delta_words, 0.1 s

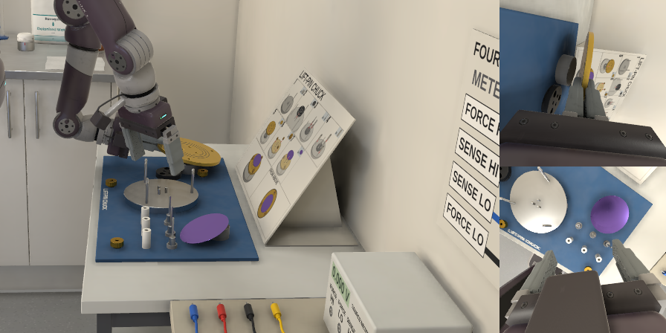R -139 479 1283, 21 95 25, 78 -1 -62, 94. L -165 574 1639, 97 21 11, 21 -98 2, 8. Base. Camera 642, 3 35 94, 100 -8 0

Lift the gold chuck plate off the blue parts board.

R left 1 up 1 tipaway 0 L left 8 up 25 away 25 tipaway 1 ccw 3 tipright 4 close 8 B500500500
